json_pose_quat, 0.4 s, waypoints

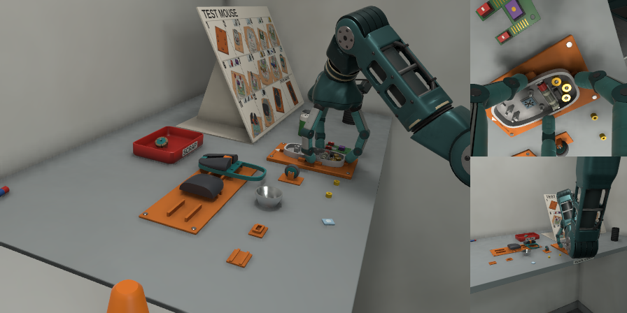R 213 -341 27, -2 2 -100, 17 98 2, 67, tips 0 -38 154, 38 22 152, -37 21 153. Base. Camera 633 317 307, -31 -87 -38, -95 30 8
{"arm": {"position": [0.213, -0.341, 0.027], "rotation": [0.010, -0.088, -0.996, -0.010], "gripper": 0.067, "thumb": [0.000, -0.038, 0.154], "index": [0.038, 0.022, 0.152], "middle": [-0.037, 0.021, 0.153]}, "base": [0.000, 0.000, 0.000]}

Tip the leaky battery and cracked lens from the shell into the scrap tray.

{"arm": {"position": [0.214, -0.340, 0.026], "rotation": [0.009, -0.087, -0.996, -0.011], "gripper": 0.052, "thumb": [0.000, -0.020, 0.148], "index": [0.033, 0.019, 0.151], "middle": [-0.030, 0.017, 0.153]}, "base": [0.000, 0.000, 0.001]}
